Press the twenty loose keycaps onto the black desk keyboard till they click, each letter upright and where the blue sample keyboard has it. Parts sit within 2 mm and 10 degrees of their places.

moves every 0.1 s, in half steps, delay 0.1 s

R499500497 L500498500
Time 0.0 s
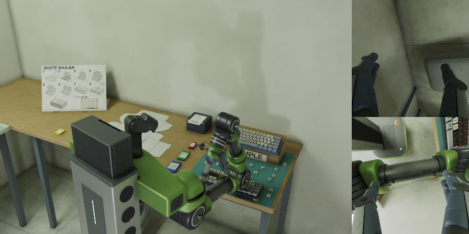C528 R540740564500600500568500573126t500425646i512574647m488574647e569765599 L479883723519588544437545437126t500575645i512426647m488426647e443839632

L492502495500498500500
L479508489
L452518472499492502500
L422530451497488501500
L392540427494482501500
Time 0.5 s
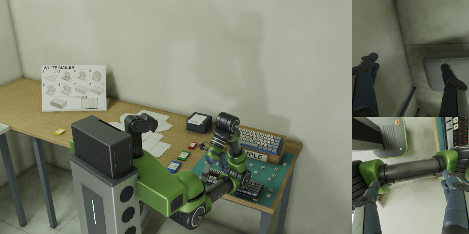C528 R540740564500600500568500573126t500425646i512574647m488574647e570765599 L476884722518588544438545436126t500575645i512426647m488426647e442840630

L374546407494478501500
L366544390493476503500
L368540376493474503500
L367532369493472503500
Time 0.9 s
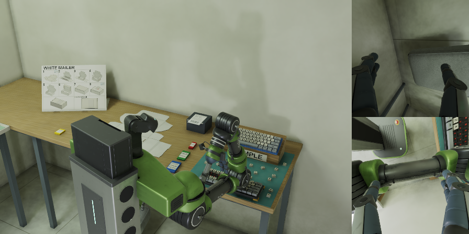C528 R540740564500600500568500573126t500425646i512574647m488574647e570765599 L457891708513589543445543428126t500575645i512426647m488426647e433844615

L370524366493470503500
L360518381493462503500
L346512407493450503500
L332510432494440501500
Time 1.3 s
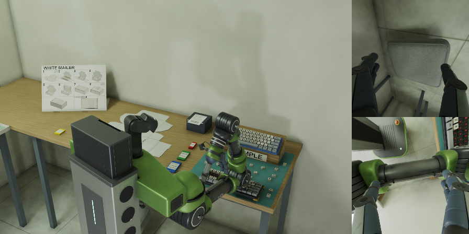C528 R540740564500600500568500573126t500425646i512574647m488574647e570765599 L435896688505591542457539419126t500575645i512426647m488426647e427845594

L325510444494434501500
L324510441496432500500
L326510431496430500500
L331510415496428500500
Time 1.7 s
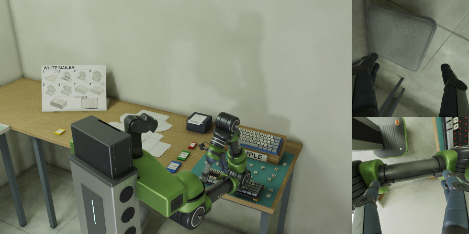C528 R540740564500600500568500573126t500425646i512574647m488574647e570765599 L408898677491592538487537408126t500575645i512426647m488426647e432844588

L340510401494428501500
L355510392494430501500
L375510388496436502500
L404508401497446501500
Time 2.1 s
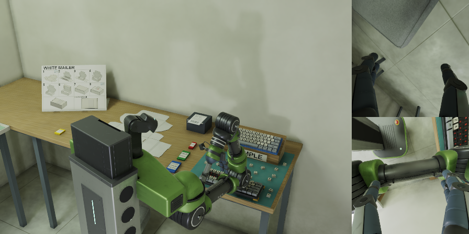C528 R540740564500600500568500573126t500425646i512574647m488574647e570765599 L381899662479593530524535409126t500575645i512426647m488426647e437844590

L433506422497460501500
L460502451497476501500
L478500474
L489500491499494502500
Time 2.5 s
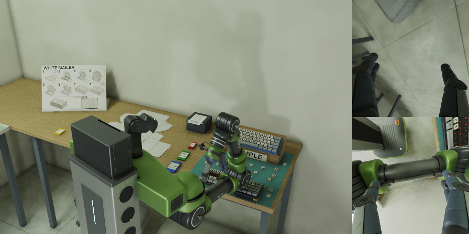C528 R540740564500600500568500573126t500425646i512574647m488574647e570765599 L368900648473593523546534418126t500575645i512426647m488426647e439844592

hold
hold
hold
R498498499
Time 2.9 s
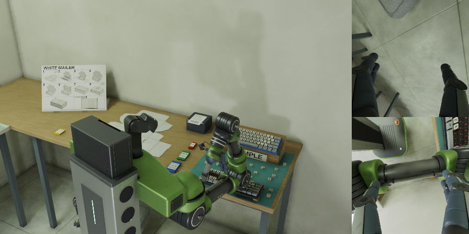C528 R540740564500600500568500573126t500425646i512574647m488574647e570765599 L367901647471593522548534419126t500575645i512426647m488426647e439844593

R498494499 L500494500
R498486499e500488500 L500486500e500488500
R499478497e500478500 L500476500e500476500
R499468497e501468498 L498466499e500464500
R499458497e501460498 L499458497e500456500
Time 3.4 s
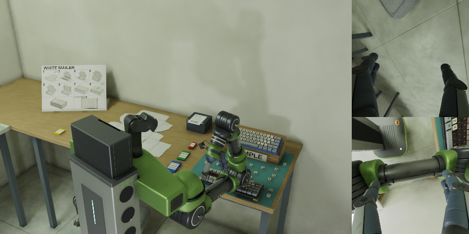C528 R540738564500600500568500573126t500425646i512574647m488574647e569763599 L367899647471593522548534419126t500575645i512426647m488426647e439842593

R499448497e500450500 L499448497e500450500
R499438497e500440500 L501440498e500446500
R499432497e502434501 L500434500e500444500
R498434499e502434501 L500434500e500444500
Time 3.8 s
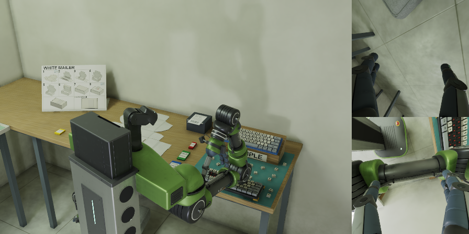C528 R540730564500600500568500573126t500425646i512574647m488574647e570755599 L367891647471593522548534419126t500575645i512426647m488426647e439835593

R498438499e500440500 L500438500e500444500
R498442499e500444500 L500442500e500444500
R499444497e500446500 L500444500e500444500
R499444497e500446500 L498444499e500444500
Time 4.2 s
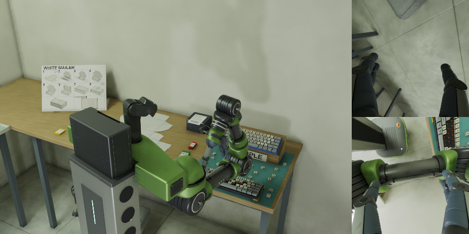C528 R539720564500600500568500573126t500425646i512574647m488574647e570745599 L367881647471593522548534419126t500575645i512426647m488426647e439826593

R499446497e500448500 L498446499e500444500
R499444497e500446500 L499444497e500444500
R499444497e500446500 L501444498e500444500
R499442497e500444500 L501442498e500444500
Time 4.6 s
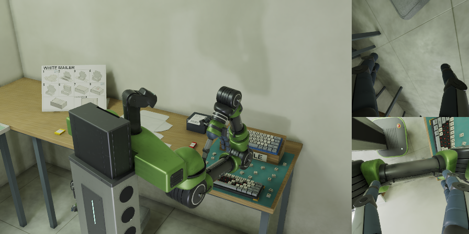C528 R540711564500600500568500573126t500425646i512574647m488574647e570736599 L367872647471593522548534419126t500575645i512426647m488426647e439817593

R499444497e500446500 L500444500e500444500
R498446499e500448500 L498446499e500444500
R498444499e500446500 L498444499e499444502
R498444499e500446500 L498444499e500444500
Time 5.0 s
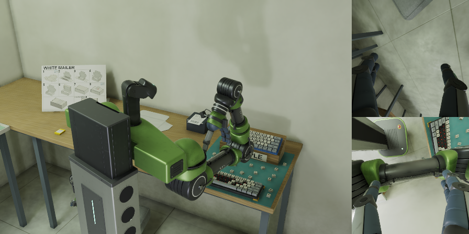C528 R540702564500600500568500573126t500425646i512574647m488574647e570727599 L367863647471593522548534419126t500575645i512426647m488426647e439808593

R499442497e500442500 L500442500e500444500
R499444497e500446500 L500444500e500444500
R499442497e500444500 L500442500e500444500
R499444497e500446500 L499444497e500444500
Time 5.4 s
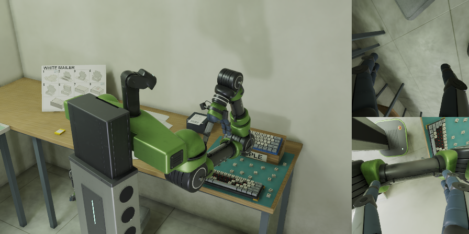C528 R540693564500600500568500573126t500425646i512574647m488574647e570718599 L367854647471593522548534419126t500575645i512426647m488426647e439799593

R499444497e500446500 L499444497e500444500
R499444497e500446500 L499444497e500444500
R499444497e500446500 L500444500e500444500
R499444497e500444500 L500444500e500444500
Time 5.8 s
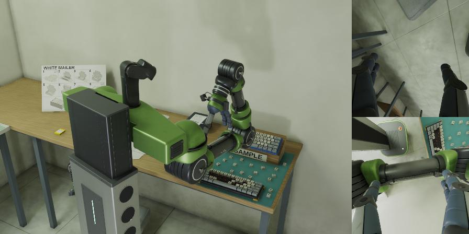C528 R540684564500600500568500573126t500425646i512574647m488574647e570709599 L367845647471593522548534419126t500575645i512426647m488426647e439790593

R499446497e500448500 L500446500e500444500
R499444497e500446500 L498444499e500444500
R498442499e500444500 L499442497e500444500
R498444499e500446500 L499444497e500444500
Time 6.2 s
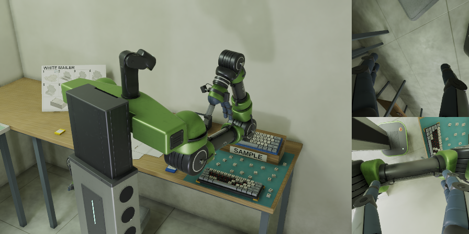C528 R540675564500600500568500573126t500425646i512574647m488574647e570700599 L367836647471593522548534419126t500575645i512426647m488426647e439781593

R499444497e500446500 L501444498e500444500
R499448497e500450500 L500448500e500444500
R499454497e499456497 L500454500e500444500
R499464497e498466499 L498464499e500452500
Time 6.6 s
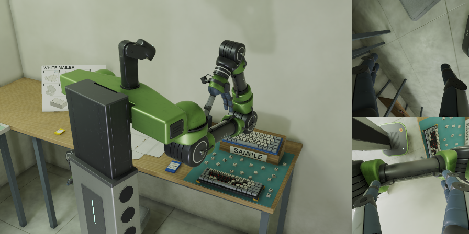C528 R540666564500600500568500573126t500425646i512574647m488574647e570691599 L367827647471593522548534419126t500575645i512426647m488426647e439772593

R499474497 L498474499e500466500
L499484497
hold
hold
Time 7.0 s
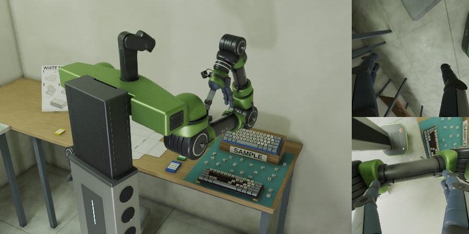C528 R540661564500600500568500573126t500425646i512574647m488574647e570686599 L367822647471593522548534419126t500575645i512426647m488426647e439765593

hold
hold
R498496496 L498496499
R498492496e500494500 L498492499e499494502
R498484499e500486500 L500484500e499486502
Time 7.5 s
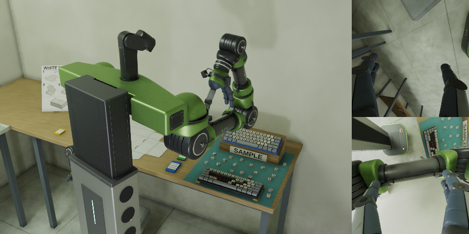C528 R540661564500600500568500573126t500425646i512574647m488574647e570686599 L367822647471593522548534419126t500575645i512426647m488426647e439765592

R498474499e500476500 L500474500e500474500
R499464497e500466500 L500464500e500464500
R499456497e500456500 L498456499e500454500
R499446497e500448500 L499446497e500448500
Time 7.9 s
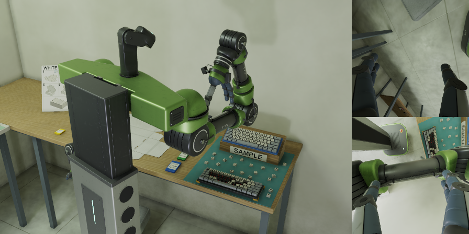C528 R540657564500600500568500573126t500425646i512574647m488574647e569682599 L367817647471593522548534419126t500575645i512426647m488426647e439762593

R499438497e500438500 L499436497e500446500
R499434497e502434501 L499434497e500446500
R499438497e502438501 L498438499e500446500
R498438496e500440500 L498440499e500446500
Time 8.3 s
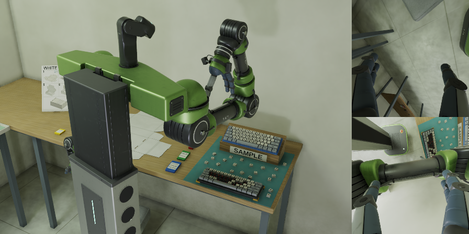C528 R540647564500600500568500573126t500425646i512574647m488574647e570673599 L367808647471593522548534419126t500575645i512426647m488426647e439753593

R498442496e500442500 L500442500e500446500
R499444497e500446500 L500444500e500446500
R499446497e500448500 L501444498e500446500
R499446497e500448500 L499446497e500446500
